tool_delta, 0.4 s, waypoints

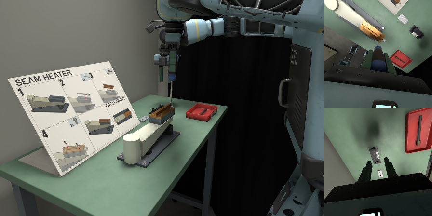R 21 229 1084, 0 100 0, 88 0 -47, 36. L 40 126 808, -1 100 1, 11 -1 99, 29. Base. Camera 1239, 0 33 94, 100 -1 0

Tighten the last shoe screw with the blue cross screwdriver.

R500500500 L501503500500501398471 B500500500
